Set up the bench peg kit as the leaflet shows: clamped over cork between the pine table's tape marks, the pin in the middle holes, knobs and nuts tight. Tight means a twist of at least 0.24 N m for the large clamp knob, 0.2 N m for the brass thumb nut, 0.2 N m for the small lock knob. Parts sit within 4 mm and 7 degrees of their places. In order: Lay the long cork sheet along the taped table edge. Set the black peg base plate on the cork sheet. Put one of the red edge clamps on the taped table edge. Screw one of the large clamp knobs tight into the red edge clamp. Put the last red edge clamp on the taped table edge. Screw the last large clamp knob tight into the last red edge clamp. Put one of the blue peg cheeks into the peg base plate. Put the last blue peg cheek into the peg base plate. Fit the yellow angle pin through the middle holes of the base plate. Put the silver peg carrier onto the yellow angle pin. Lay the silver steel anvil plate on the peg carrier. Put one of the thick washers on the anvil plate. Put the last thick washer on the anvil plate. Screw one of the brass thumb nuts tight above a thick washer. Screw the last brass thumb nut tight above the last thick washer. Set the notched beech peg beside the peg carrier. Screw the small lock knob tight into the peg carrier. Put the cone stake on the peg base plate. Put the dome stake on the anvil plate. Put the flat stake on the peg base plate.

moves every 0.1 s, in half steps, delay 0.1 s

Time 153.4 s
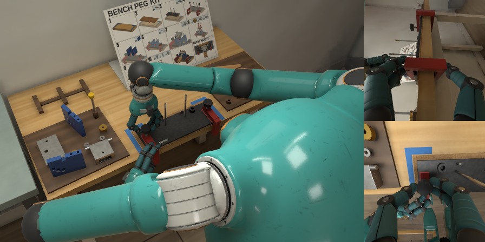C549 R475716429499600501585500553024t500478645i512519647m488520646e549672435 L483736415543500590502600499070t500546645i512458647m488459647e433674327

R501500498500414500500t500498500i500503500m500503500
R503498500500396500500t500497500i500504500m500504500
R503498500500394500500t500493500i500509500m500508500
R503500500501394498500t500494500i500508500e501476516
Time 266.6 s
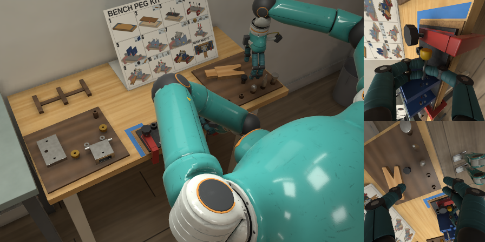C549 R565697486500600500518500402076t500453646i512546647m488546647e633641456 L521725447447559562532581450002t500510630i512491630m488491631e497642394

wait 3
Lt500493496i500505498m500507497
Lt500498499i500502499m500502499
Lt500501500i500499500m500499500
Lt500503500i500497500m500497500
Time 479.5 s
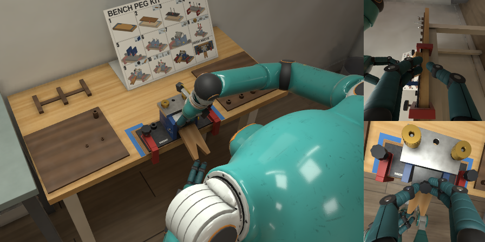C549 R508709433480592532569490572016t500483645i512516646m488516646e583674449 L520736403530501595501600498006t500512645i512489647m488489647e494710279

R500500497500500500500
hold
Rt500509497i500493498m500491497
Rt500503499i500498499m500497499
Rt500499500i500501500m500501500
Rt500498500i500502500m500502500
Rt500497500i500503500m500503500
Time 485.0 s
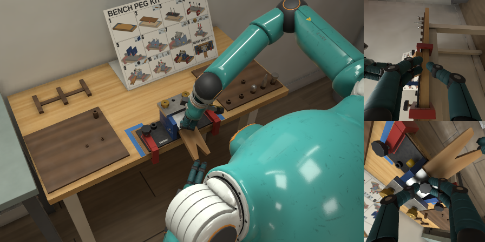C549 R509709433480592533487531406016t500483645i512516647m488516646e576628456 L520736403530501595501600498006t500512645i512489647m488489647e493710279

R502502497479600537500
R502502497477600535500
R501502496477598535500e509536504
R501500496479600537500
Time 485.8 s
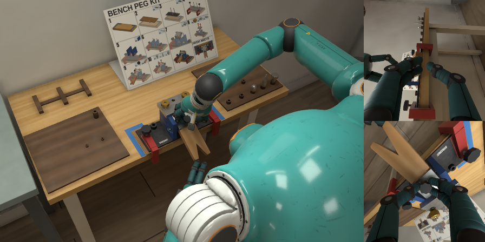C549 R509709433480592533404475512016t500483645i512516647m488516647e581646457 L520736403530501595501600498006t500512645i512489647m488489647e494710279

R498500496479600537500
R498500496480598535500
R498500496479598537500
R497500498479598537500e505546486
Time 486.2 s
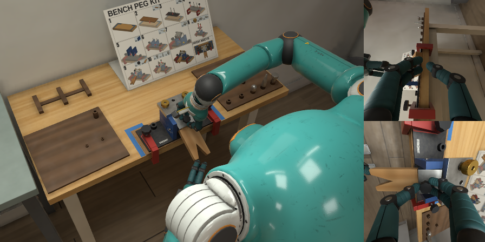C549 R509709432480592533456462581015t500484645i512516647m488517647e582656456 L520736403530501595501600498006t500512645i512489647m488489647e494710279

R497498498479600537500
R497498498480598535500
R498500499480598535500e501554478
R498498499481592533500
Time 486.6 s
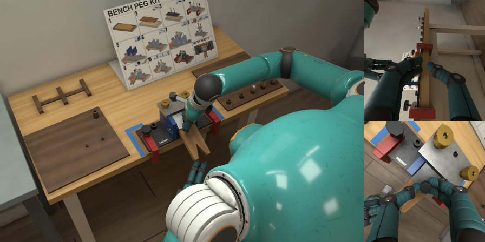C549 R508709432480592533524472593015t500484645i512516647m488517647e583667452 L520736403530501595501600498006t500512645i512489647m488489647e494710279

R500498500488558521500
hold
R501500498
hold
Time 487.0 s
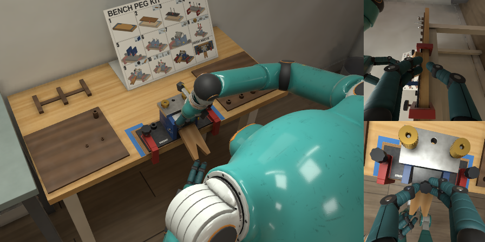C549 R508709432480593532572492569015t500484645i512516647m488516646e583674449 L520736403530501595501600498006t500512645i512489647m488489647e494710279

R501500498500500500500t500510496i500491497m500492497
Rt500503499i500497499m500497499
Rt500499500i500501500m500501500
Rt500498500i500502500m500502500
Rt500497500i500503500m500503500
Rt500497500i500503500m500504500
Ri500503500m500503500
hold
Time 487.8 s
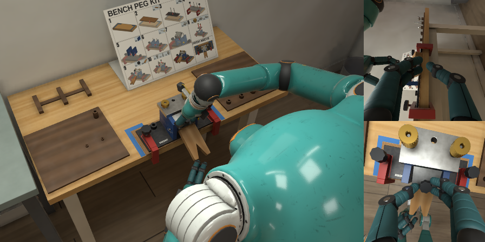C549 R508709432480592532572491569023t500480645i512520647m488520647e583674449 L520736403530501595501600498006t500512645i512489647m488489647e494710279

R499500502501494498500t500499500
R500500500510458485500t500499500e500472514
R501500498518420471500t500499500
R499500502520404465500t500499500
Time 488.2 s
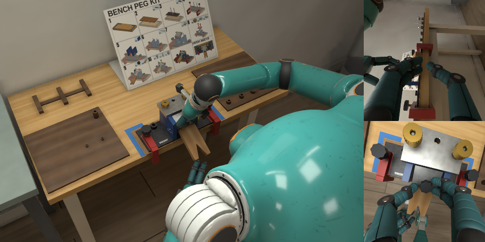C549 R508709432480592533562486577025t500479645i512522647m488520646e583672450 L520736403530501595501600498006t500512645i512489647m488489647e494710279

R502502501520402465500e499444522
R503500500520402465500
R503500500520402465500
R502500501521400463500
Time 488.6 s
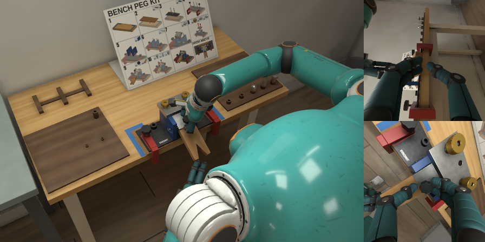C549 R509709432480592533490464593027t500478645i512522647m488521647e582660454 L520736403530501595501600498006t500512645i512489647m488489647e494710279

R502498501521400463500e495446511
R502500501520400465500
R500500503520402465500
R502500501521402463500
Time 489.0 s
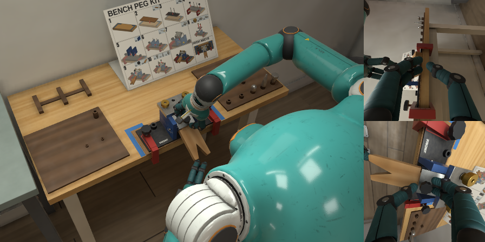C549 R509709432479592533422464551027t500478645i512522647m488521647e582649457 L520736403530501595501600499006t500512645i512489647m488489647e494710279

R500498503521402463500e490450503
R500498503521400463500
R500498503521400463500
R500500500521402463500i500501500
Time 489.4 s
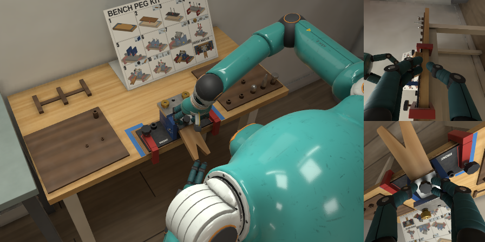C549 R509709433479592533404487477026t500478645i512521647m488521647e580639457 L520736403530501595501600498006t500512645i512489647m488489647e494710279

R498498503521402463500t500499500
R499500504521402463500e489458495
R499500502520400465500
R497500500520402465500
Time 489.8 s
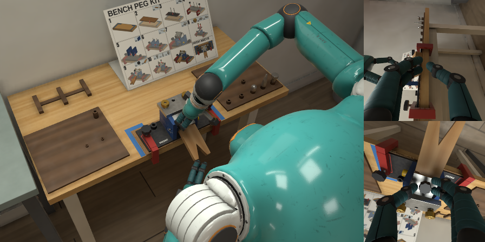C549 R509709433480592533445517418027t500478645i512522647m488521646e577631456 L520736403530501595501600498006t500512645i512489647m488489647e494710279

R497498500521402463500
R497498500521400463500
R497498500523400465500e486462488
R498500499523400465500
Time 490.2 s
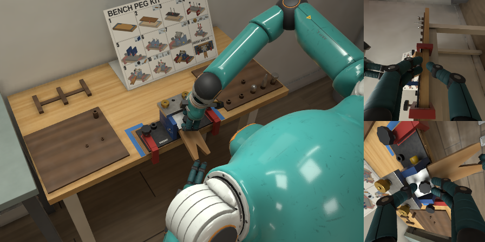C549 R508709433480592532521536409027t500477645i512522647m488521647e575624454 L520736403530501595501600498006t500512645i512489647m488489647e494710279

R500500497521402463500
R498500499520402465500
R498500499520402465500t500503500i500495500m500496500
R500500497521400463500t500504500m500495500e484466481
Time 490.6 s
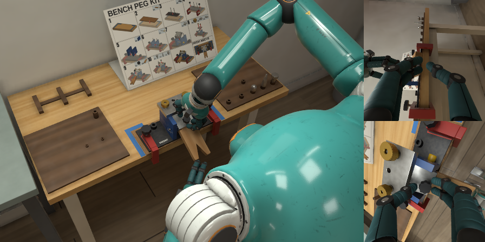C549 R508709433480592533578535449027t500477645i512522647m488521647e572617452 L520736403530501595501600498006t500512645i512489647m488489647e494710279

R498498499520408468500i500495500
R500500500512442479500t500504500i500495500m500495500
Rt500504501i500499500m500501500
R499500502t500499500i500499499m500499500
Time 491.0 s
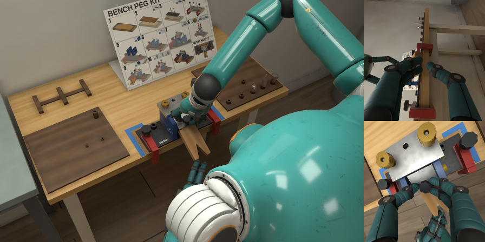C549 R508709432480592533597515519019t500481645i512518647m488517647e569611448 L520736403530501595501600499006t500512645i512489647m488489647e494710279

R499500502499506502500t500505498i500495498m500496498
R499500502492542514500t500510496i500490497m500491497
R500500503484580530500t500513494i500488496m500489496
R500500503480596535500
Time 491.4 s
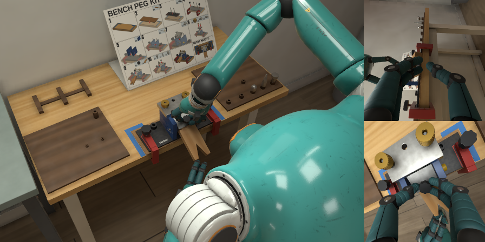C549 R508709433480592533598516514018t500482645i512517646m488517646e570612449 L520736403530501595501600498006t500512645i512489647m488489647e494710279

R502500501477598535500t500513495m500489497
R502500501479598537500e512524514
R502500501479600537500
R502500501479600537500m500490496
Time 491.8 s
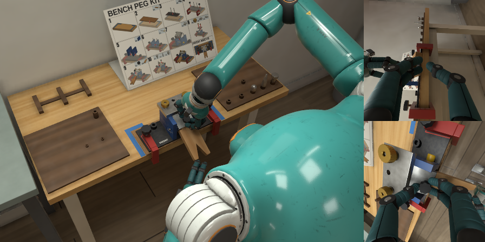C549 R508709433480592532569537438016t500483645i512516646m488515646e573618452 L520736403530501595501600498006t500512645i512489647m488489647e494710279

R502500501479600537500
R503500500477600535500
R503500500478598534500e511530508
R503500500480600535500
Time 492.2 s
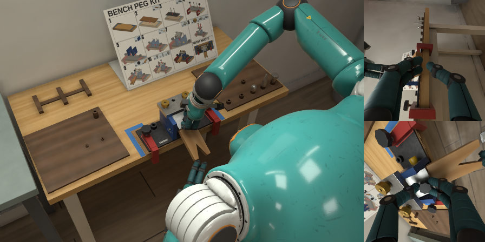C549 R509709433480592532497532405016t500483645i512516646m488515646e576626455 L520736403530501595501600498006t500512645i512489647m488489647e493710279

R501500498480600535500
R502502497479600537500
R502502497479598537500
R502502497479600537500e510536503
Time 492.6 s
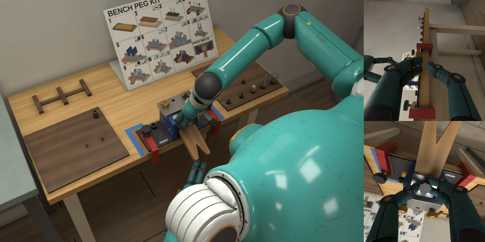C549 R509709433480592533433512426016t500483645i512516646m488515646e578634457 L520736403530501595501600498006t500512645i512489647m488489647e494710279

R501502496479600537500
R501502496479598537500
R501500496477598535500
R499500494477600535500e504542498
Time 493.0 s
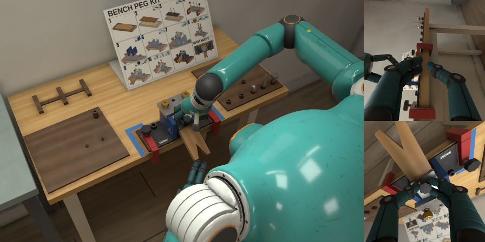C549 R509709433480592533403478502016t500483645i512516646m488516646e581643457 L520736403530501595501600498006t500512645i512489647m488489647e494710279

R499502494480598535500
R498500496480600535500
R498500496479598537500
R498500496479598537500e505546489
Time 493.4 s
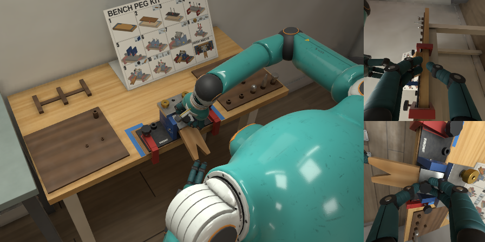C549 R509709433480592533439462570015t500483645i512516646m488516646e582653456 L520736403530501595501600498006t500512645i512489647m488489647e494710279

R498500496479598537500
R498500496480598535500
R497500498479600537500e501550481
R497500498479598537500
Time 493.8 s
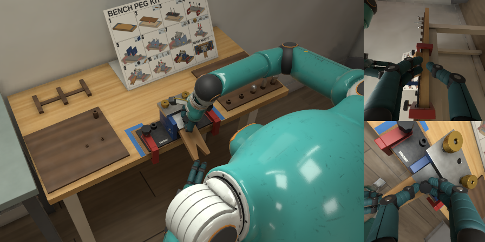C549 R508710432480592533505468594015t500483645i512516646m488516646e583664453 L520736403530501595501600498006t500512645i512489647m488489647e494710279

R498500499480592532500
R498500499488558521500
hold
hold
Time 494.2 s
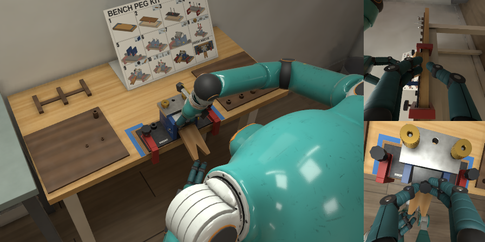C549 R508709433480592532572491569015t500483645i512516646m488516646e583674449 L520736403530501595501600498006t500512645i512489647m488489647e494710279

R500500497500500500500
hold
Rt500509496i500492497m500492497
Rt500503499i500497499m500497499
Rt500499500i500501500m500501500
Rt500498500i500502500m500502500
R500502500t500497500i500503500m500503500
Rt500496500i500503500m500503500
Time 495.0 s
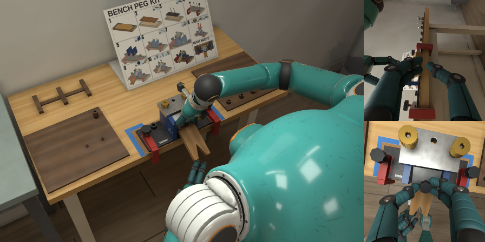C549 R508709432480592533573492568019t500482645i512518647m488518647e583674449 L520736403530501595501600498006t500512645i512489647m488489647e494710279

R500500500t500498500
hold
R500500500501494498500t500499500i500501500m500502500
R500500500509458484500e500472514
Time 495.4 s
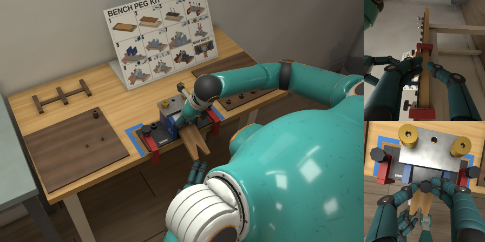C549 R508710432480592533572492568025t500479645i512521647m488520647e583674449 L520736403530501595501600498006t500512645i512489647m488489647e494710279

R500500500518420471500
R500500503522404466500
R503502502521400463500e498444523
R503500500521400463500
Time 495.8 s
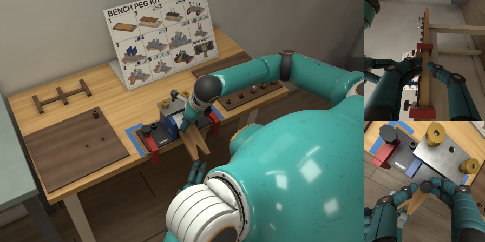C549 R508710432480592533529473592026t500478645i512522647m488521646e583666452 L520736403530501595501600498006t500512645i512489647m488489647e494710279

R503498500521400463500t500499500
R502498501518402464500
R502500501518402464500e495446511
R502500501520400465500
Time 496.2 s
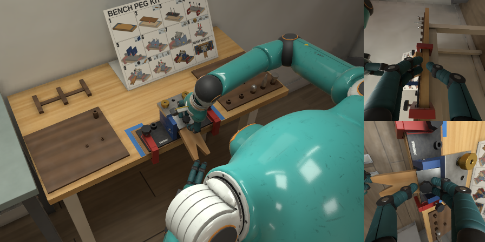C549 R509710432480592533460461583027t500477645i512522647m488522647e582655456 L520736403530501595501600498006t500512645i512489647m488489647e494710279

R502498501521400463500
R502500501521402463500
R500500503520402465500e492452501
R500500503520402465500
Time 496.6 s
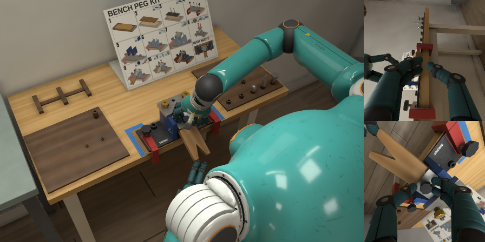C549 R509710432480592533407471525027t500477645i512522647m488522647e580644457 L520736403530501595501600498006t500512645i512489647m488489647e494710279

R499498502520400465500
R499500502521402463500 Lm500499500
R498496506523400465500
R498498506523400465500t500498501e490456493
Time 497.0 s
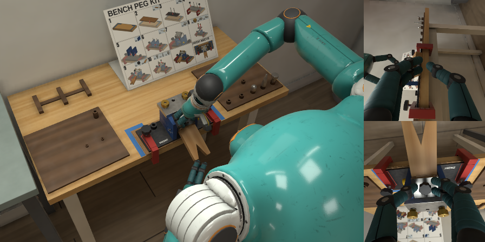C549 R509710432480593532413498451026t500478645i512521647m488522647e578635457 L520736403530501595501600498006t500512645i512489647m488489647e494710279

R499500502521402463500t500498501
R497500500521400463500
R497500500521400463500
R499498502521400463500
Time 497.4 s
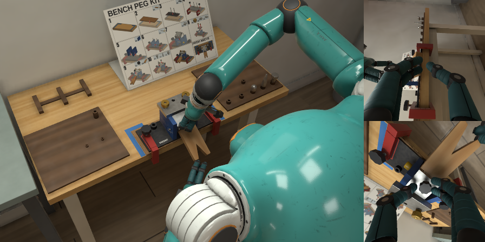C549 R509709433480592533482529406027t500477645i512521647m488521646e576626455 L520736403530501595501600498006t500512645i512489647m488489646e494710279

R498498499521400463500e486462488
R498500499520402465500t500501500
R498500499520400465500
R498500499523400465500
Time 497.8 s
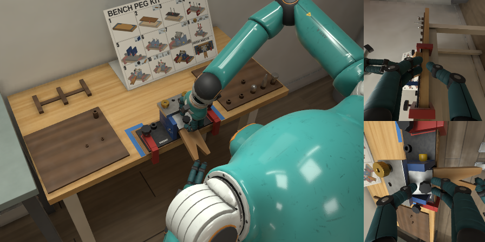C549 R508709433480592532557538427028t500477646i512521647m488522647e573619453 L520736403530501595501600498006t500512645i512489647m488489647e494710279

R498500499523400465500t500504500i500496500m500496500
R498500499521402463500t500505500i500495500m500495500e484466481
R498500499519408467500t500505500i500495500
R500500497512442479500t500505500i500495500m500495500
